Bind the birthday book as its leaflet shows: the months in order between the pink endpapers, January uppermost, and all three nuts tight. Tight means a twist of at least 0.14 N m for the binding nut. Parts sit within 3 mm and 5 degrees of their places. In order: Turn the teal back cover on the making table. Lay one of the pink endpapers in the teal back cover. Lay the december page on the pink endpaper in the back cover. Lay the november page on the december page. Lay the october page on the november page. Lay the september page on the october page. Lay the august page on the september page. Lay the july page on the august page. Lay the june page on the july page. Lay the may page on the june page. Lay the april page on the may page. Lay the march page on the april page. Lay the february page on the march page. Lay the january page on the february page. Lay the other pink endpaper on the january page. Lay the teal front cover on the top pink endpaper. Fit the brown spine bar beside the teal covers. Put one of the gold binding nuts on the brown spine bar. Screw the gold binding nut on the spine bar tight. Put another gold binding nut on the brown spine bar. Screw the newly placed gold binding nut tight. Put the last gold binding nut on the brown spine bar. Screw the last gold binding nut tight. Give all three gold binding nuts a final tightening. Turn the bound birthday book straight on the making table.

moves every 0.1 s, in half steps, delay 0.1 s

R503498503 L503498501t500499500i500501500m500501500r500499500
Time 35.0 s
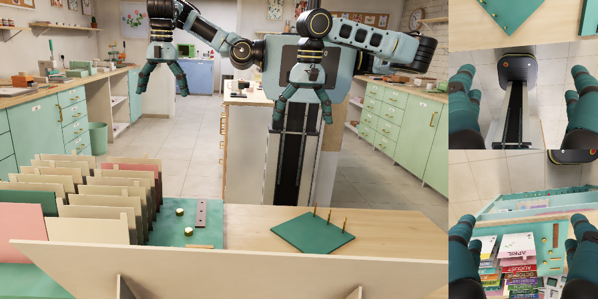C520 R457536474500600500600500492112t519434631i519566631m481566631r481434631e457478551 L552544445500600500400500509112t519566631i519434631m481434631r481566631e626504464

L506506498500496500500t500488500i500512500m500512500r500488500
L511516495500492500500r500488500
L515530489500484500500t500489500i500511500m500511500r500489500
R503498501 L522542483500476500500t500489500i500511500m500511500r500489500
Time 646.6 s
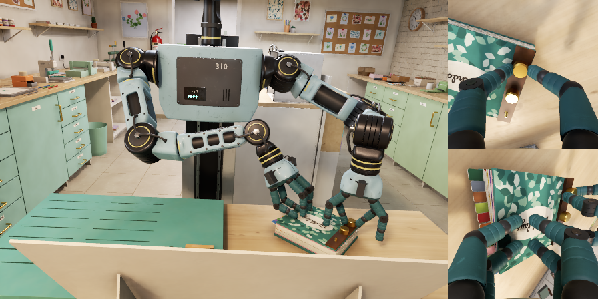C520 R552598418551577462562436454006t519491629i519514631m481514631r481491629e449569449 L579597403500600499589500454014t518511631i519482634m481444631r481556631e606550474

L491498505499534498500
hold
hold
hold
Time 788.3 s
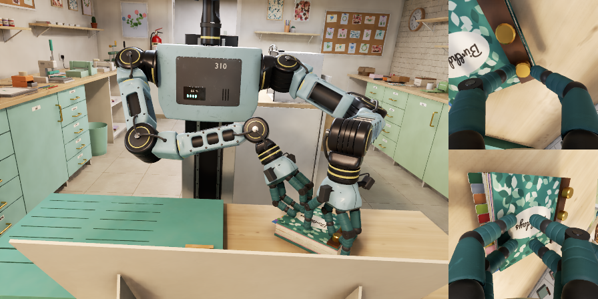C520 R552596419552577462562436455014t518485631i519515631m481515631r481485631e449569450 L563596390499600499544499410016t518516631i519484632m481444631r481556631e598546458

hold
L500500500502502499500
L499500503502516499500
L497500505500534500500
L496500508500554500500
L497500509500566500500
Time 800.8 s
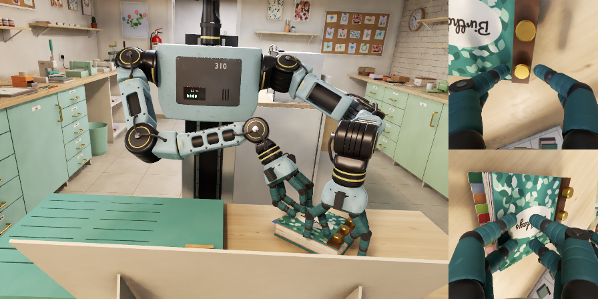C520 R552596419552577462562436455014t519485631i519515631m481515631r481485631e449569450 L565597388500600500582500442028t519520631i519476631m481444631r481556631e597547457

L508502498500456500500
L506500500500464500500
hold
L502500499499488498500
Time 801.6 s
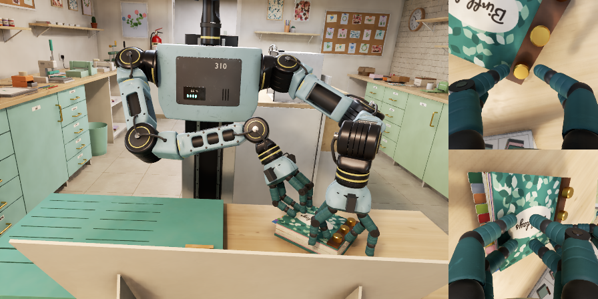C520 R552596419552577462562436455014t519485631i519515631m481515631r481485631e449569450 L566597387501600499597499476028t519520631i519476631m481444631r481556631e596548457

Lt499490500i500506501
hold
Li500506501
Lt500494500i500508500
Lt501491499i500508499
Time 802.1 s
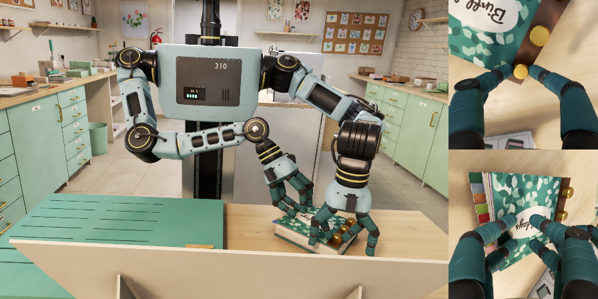C520 R552596419552577462562436455014t519485631i519515631m481515631r481485631e449569450 L567597387501600499597499475016t518513631i519480632m481444631r481556631e596548457

Lt501489498i500509499
Lt501487496i500510498
Lt500485494i500510498
Lt500485492
hold
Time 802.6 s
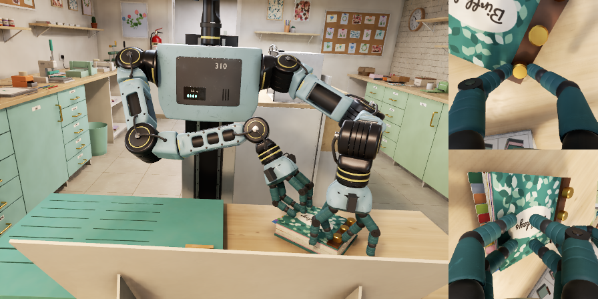C520 R552596419552577462562436455014t519485631i519515631m481515631r481485631e449569450 L567597387501600499597499475014t519511633i519481634m481444631r481556631e596548457

hold
L496502501500500500500
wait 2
L494502502500516500500
L490502503500530500500
L489502504500542500500
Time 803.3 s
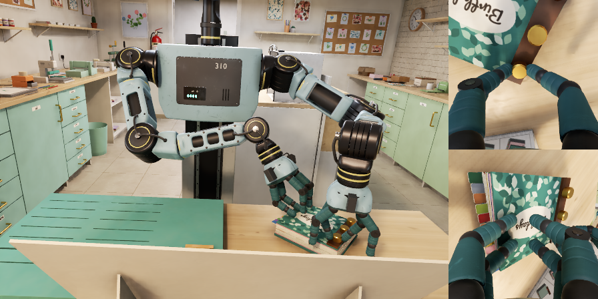C520 R552596419551577462562436454014t519485631i519515631m481515631r481485631e449569450 L567597387500600499596500471013t519510632i519480634m481444631r481556631e597548457

L489502504500544500500
L490502503500534500500
hold
hold
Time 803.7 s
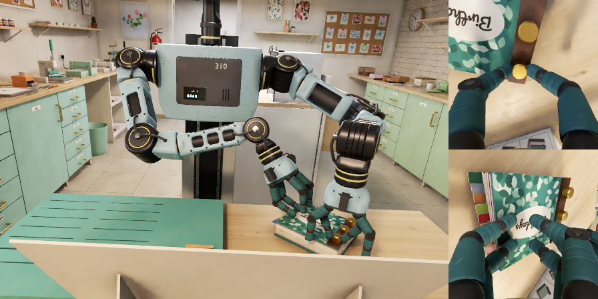C520 R552596419551577462562436454014t519485631i519515631m481515631r481485631e449569450 L566597387500600499588500452013t519510632i519481634m481444631r481556631e597548457

Rt500486503
hold
hold
L493500504500516500500
L491500505500530500500
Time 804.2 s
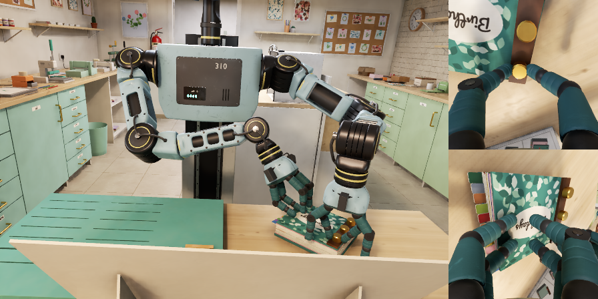C520 R552596419551577462562436454014t519485631i519515631m481515631r481485631e449569450 L565597387500600499586500449013t519510632i519481634m481444631r481556631e597548457

L489500505500542500500
L489500505500544500500
L491500505500534500500
hold
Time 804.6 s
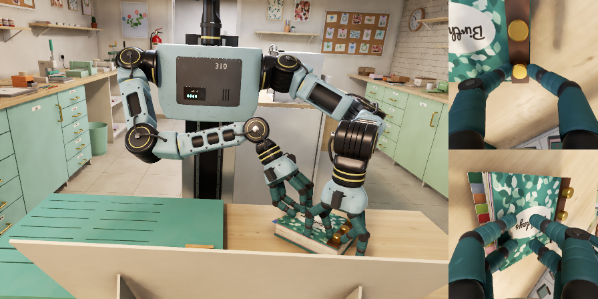C520 R552596419551577462562436454014t519485631i519515631m481515631r481485631e449569450 L564597388499600499573500431013t519510632i519481634m481444631r481556631e597547457

hold
hold
hold
L495500504500516500500
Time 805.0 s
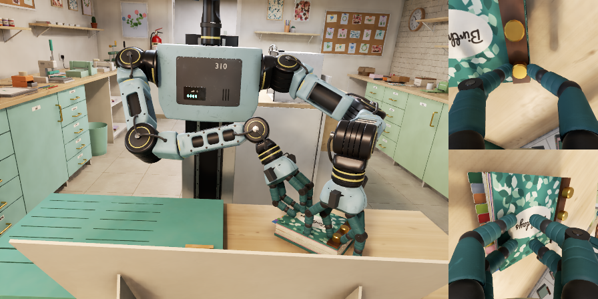C520 R552596419551577462562436454014t519485631i519515631m481515631r481485631e449569450 L564597388499600499569500427013t519510632i519481634m481444631r481556631e597547457

L494500506500530500500
L492500507499542498500
L492500507499544498500
L492500507500534500500
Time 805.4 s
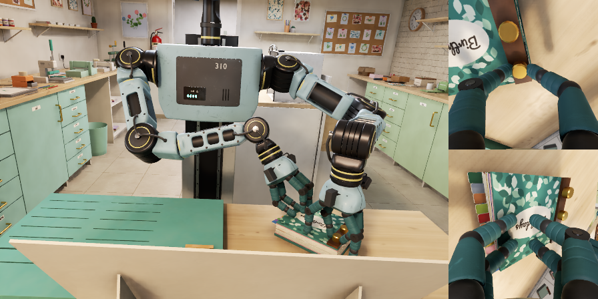C520 R552596419551577462562436454014t519485631i519515631m481515631r481485631e449569450 L564597388499600499559500419013t519510632i519481634m481444631r481556631e597547457

hold
hold
hold
hold
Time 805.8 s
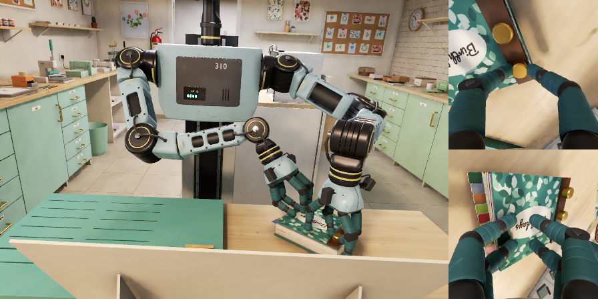C520 R552596419551577462562436454014t519485631i519515631m481515631r481485631e449569450 L563597389499600500546500411013t519510632i519481634m481444631r481556631e597546457

Rr500480504 Lt500510500i500496500
Rt499487503 Lt500510498i500493500
Lt500508497i500491500
Lt500509499i500494500
Lt499503501i500500498
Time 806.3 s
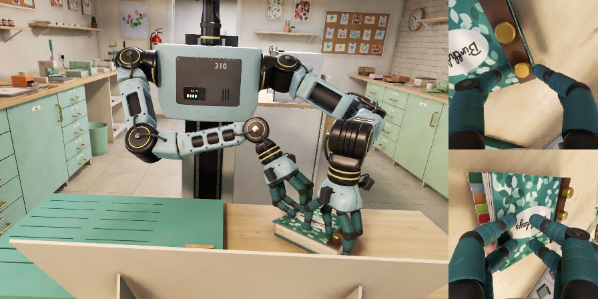C520 R552596419552577462562436454014t518485631i519515631m481515631r481485631e450569450 L563597389499600500546500411027t519519630i519475634m481444631r481556631e597546457

Lt499500502
Lt499497501
hold
Li500501499
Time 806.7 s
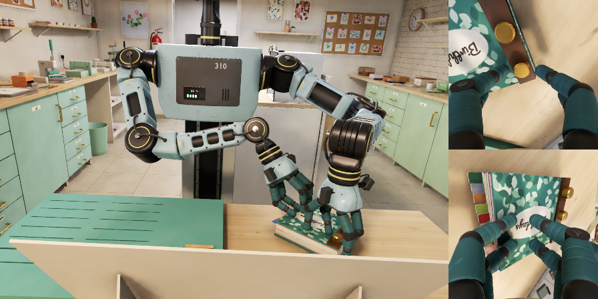C520 R552596419552577462562436454014t518485631i519515631m481515631r481485631e450569450 L563597389499600499546500411029t518521631i519475632m481444631r481556631e597546457

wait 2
L502500499500488500500
Rt500486503 L503502497500476500500
L507502496500462500500
L507500496500452500500
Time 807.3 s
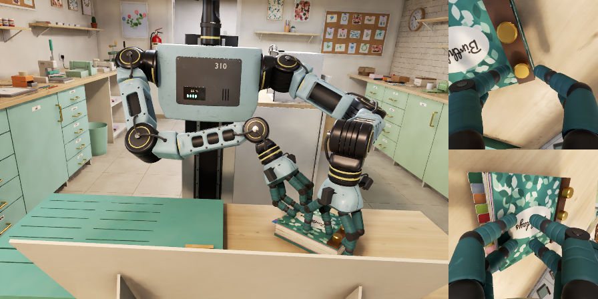C520 R552596419552577462562436454014t519485631i519515631m481515631r481485631e450569450 L563597389499600499553500415028t518520631i519476631m481444631r481556631e597547457

L509500495500446500500
L509500495500442500500
L508500493500440500500
L508500493500440500500
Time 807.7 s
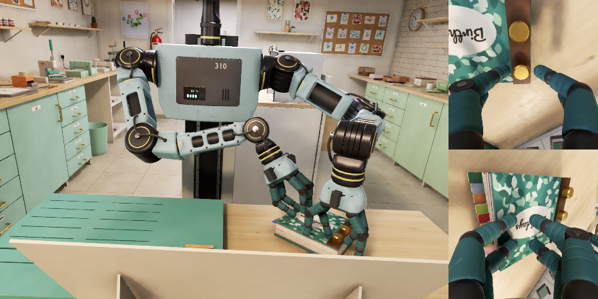C520 R552596419552577462562436454014t519485631i519515631m481515631r481485631e450569450 L565597388499600499576500435028t518520631i519476631m481444631r481556631e597547457

L507500496500444500500
L508502498500448500500
L506502498500456500500
L506502498500464500500
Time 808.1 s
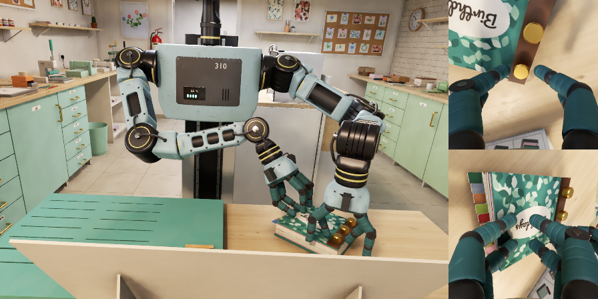C520 R552596419552577462562436454014t519485631i519515631m481515631r481485631e450569450 L566597387500600499593500463028t518520631i519476631m481444631r481556631e597548457

L504500499500478500500
hold
hold
hold
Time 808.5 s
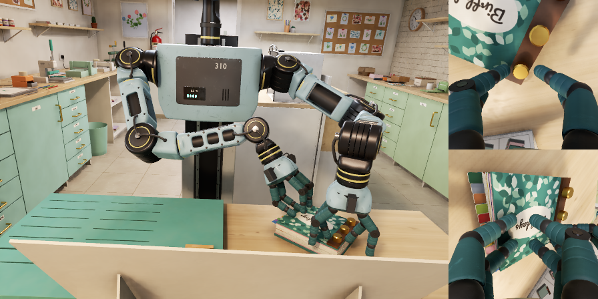C520 R552596419552577462562436454014t519485631i519515631m481515631r481485631e450569450 L567597387500600499597500475028t518520631i519476631m481444631r481556631e597548457

hold
Lt500489500i500506501
hold
Li500506501
Lt500495499i500507500
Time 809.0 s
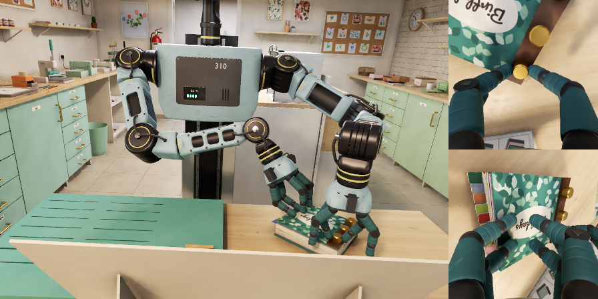C520 R552596419552577462562436454014t519485631i519515631m481515631r481485631e450569450 L567597387500600499597500475016t518512632i519480632m481444631r481556631e597548457

Lt501493498i500507500
Lt501491498i500508500
Lt501489497i500509499
Lt500488496
Lt500487494
Lt499487493
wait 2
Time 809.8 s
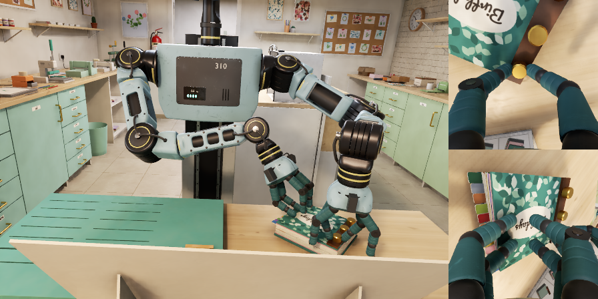C520 R552596419551577462562436455014t519485631i519515631m481515631r481485631e450569450 L567597387499600499597500475014t519510632i519480634m481444631r481556631e597548457

hold
L494502502499514498500
L492502500499530498500
Rt500487503 L490502501499544498500
L490502503500546500500
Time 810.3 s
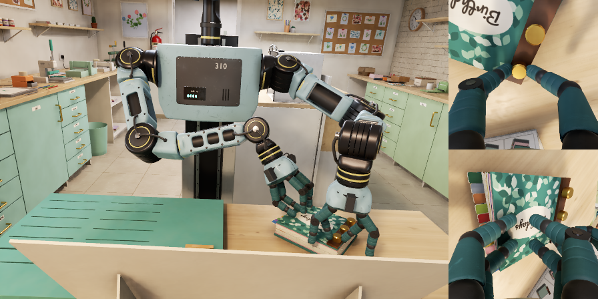C520 R552596419551577462562436455014t519485631i519515631m481515631r481485631e450569450 L566597387500600499594500466014t518510631i519480634m481444631r481556631e597548457

L492502502500534500500
hold
hold
hold
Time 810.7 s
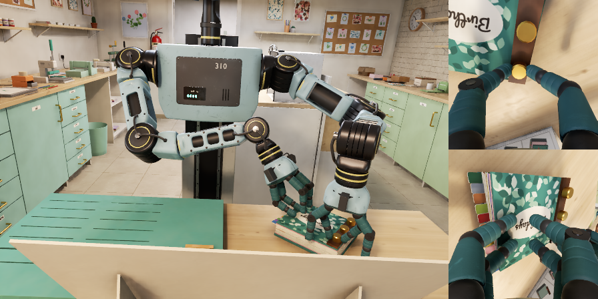C520 R552596419551577462562436455014t519485631i519515631m481515631r481485631e449569450 L566597387499600499586500450014t518510631i519480634m481444631r481556631e597547457

hold
L494500502499516498500
L492500502499532498500
L491500505499544498500
L491502505500544500500
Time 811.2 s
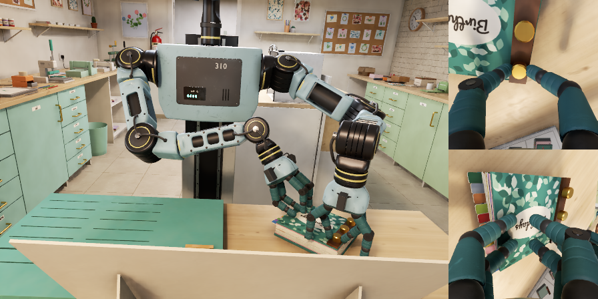C520 R552596419551577462562436455014t519485631i519515631m481515631r481485631e449569450 L565597387500600499583500444014t518510631i519480634m481444631r481556631e597547457

L493500504500532500500
hold
hold
hold
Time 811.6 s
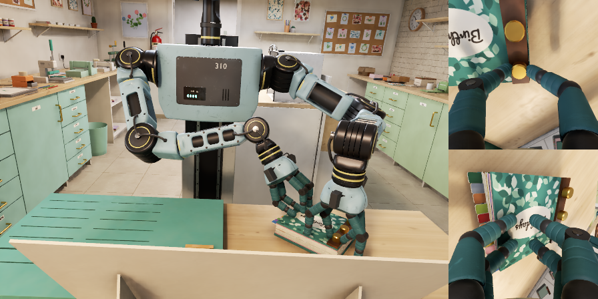C520 R552596419551577462562436454014t519485631i519515631m481515631r481485631e449569450 L564597388499600500570500428014t518510631i519480634m481444631r481556631e597547457

hold
L495500504500516500500
L493500504500532500500
L491500505498544501500
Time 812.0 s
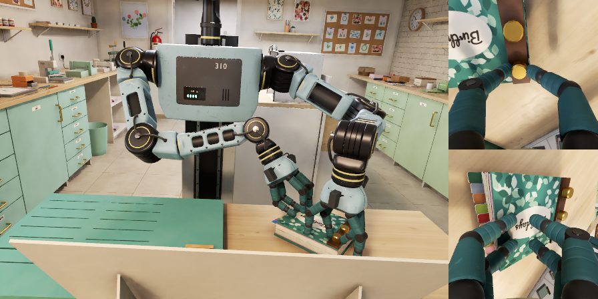C520 R552596419551577462562436454014t519485631i519515631m481515631r481485631e449569450 L564597388499600500566500425014t518510631i519480634m481444631r481556631e597547457

L492500507498546501500
L494500506499534498500
hold
hold
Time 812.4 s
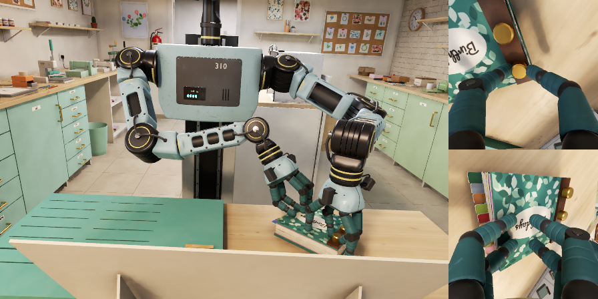C520 R552596419551577462562436455014t519485631i519515631m481515631r481485631e450569450 L563597388499600499549500413014t518510631i519480634m481444631r481556631e597546457

Lt500499500
Lt501499499
hold
Lt500510498i500493500
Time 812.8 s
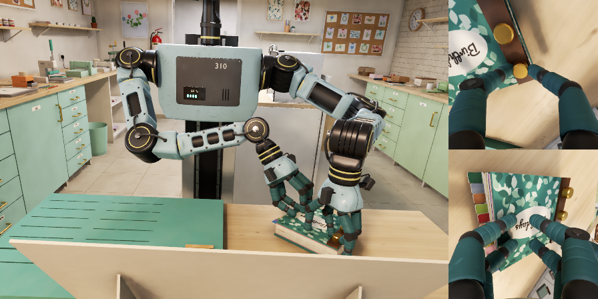C520 R552596419552577462562436455014t519485631i519515631m481515631r481485631e450569450 L563597389500600500546500411015t519512632i519481634m481444631r481556631e597546457

L499502498t499508497i500491500
Lt499508496i500491500
Lt499505500i500494500
Lt500501502i500500498
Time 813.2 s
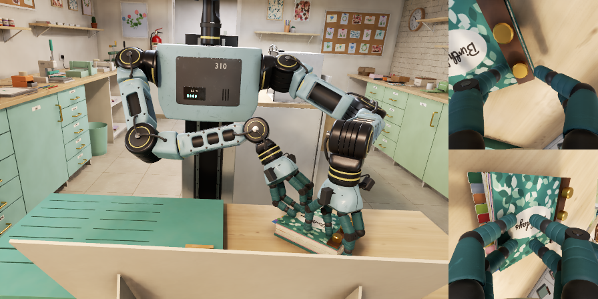C520 R552596419552577462562436455014t519485631i519515631m481515631r481485631e450569450 L563597389500600500546500411031t518521628i519474634m481444631r481556631e597546457

Lt500499502i500502498
Lt501497501
Li500502498
Rr500481504
Rt500487504
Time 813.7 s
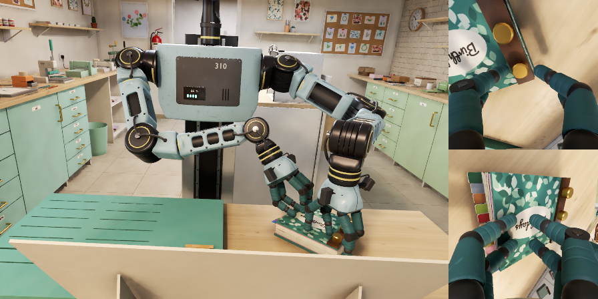C520 R552596419552577462562436455014t519485631i519515631m481515631r481485631e450569450 L563597389500600499546500411028t519520631i519476631m481444631r481556631e597546457

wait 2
Rt500487503 L500500500500488500500
L501500497500476500500
L503500497500462500500
L505502496500454500500
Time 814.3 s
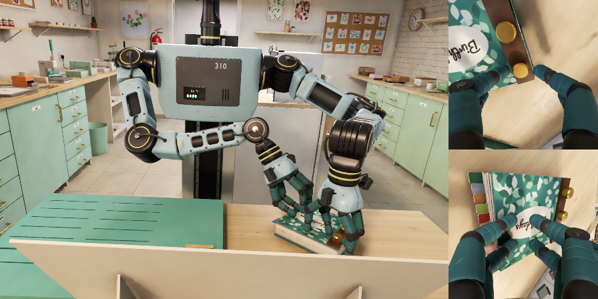C520 R552596419552577462562436455013t519485631i519515631m481515631r481485631e449569450 L563597389500600499551500414027t519520631i519476631m481444631r481556631e597546457

L508502498500446500500
Rt500486503r500480503 L510502497500442500500
L510500497500440500500
L509500495498440501500
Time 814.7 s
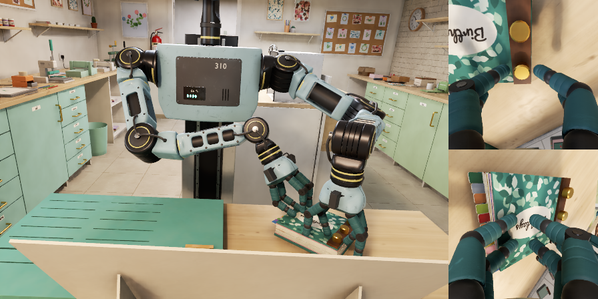C520 R552596419552577462562436455013t519485631i519515631m481515631r481485631e449569450 L564597388500600499576500435027t519520631i519476631m481444631r481556631e597547457

L509500495498444501500
L508500498500448500500
L506500500500456500500
Rr500480504 L504500499500464500500
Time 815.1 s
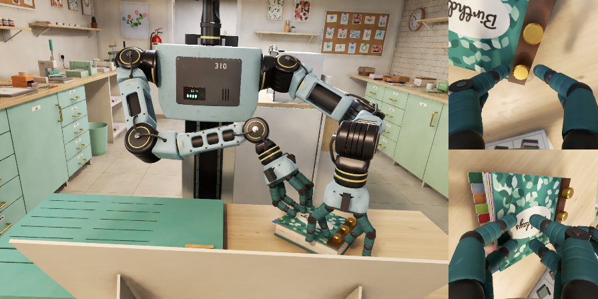C520 R552596419552577462562436455013t519485631i519515631m481515631r481485631e449569450 L566597388500600499593499463027t519520631i519476631m481444631r481556631e597548457

L504500499500478500500
hold
hold
hold
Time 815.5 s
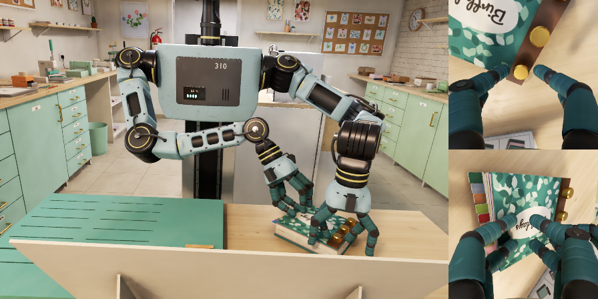C520 R552596419552577462562436455014t519485631i519515631m481515631r481485631e449569450 L566597388500600499597500475027t519520631i519476631m481444631r481556631e597548457

Lt500493500i500508500
Lt500490500i500506501
Li500506501
Li500506501
Rt500485502 Lt499493499i500506501
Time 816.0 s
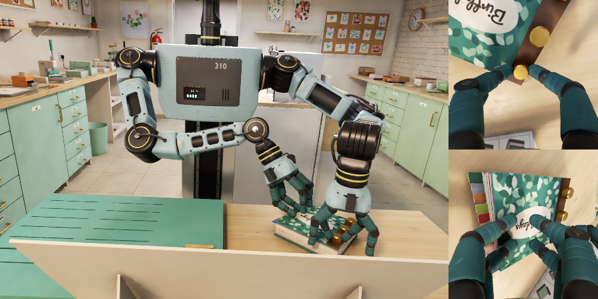C520 R552596419552577462562436455014t519485631i519515631m481515631r481485631e449569450 L566597388500600499597499475016t519513631i519481632m481444631r481556631e597548457

Lt499490498i500506501
Lt499488497i500507500
Rt500486503r500479503 Lt499487496i500508499
Lt500486494
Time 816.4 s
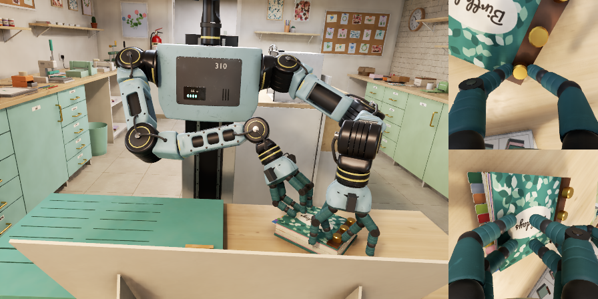C520 R552596419551577461562436454014t519485631i519515631m481515631r481485631e450569450 L567597388500600499597500475014t518511632i519481634m481444631r481556631e597548457

Lt500486493
Rr500480504
Rt500486504
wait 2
L492502502500514500500
L490502503500530500500
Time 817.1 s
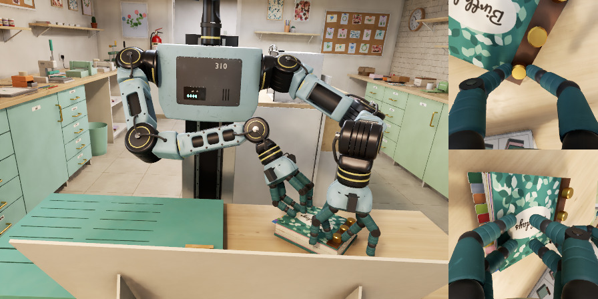C520 R552596419552577462562436455014t519485631i519515631m481515631r481485631e449569450 L567597387500600499597500474014t518510632i519480635m481444631r481556631e597548457

Rt500487504 L489502504500542500500
L489502504500546500500
L490502503500534500500
hold
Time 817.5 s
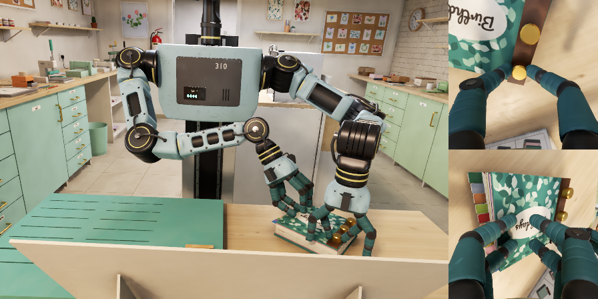C520 R552596419552577462562436455014t519485631i519515631m481515631r481485631e449569450 L566597388500600499589500454014t518510632i519480635m481444631r481556631e597548457

Rr500480504
Lt501500498
hold
Lt501498497
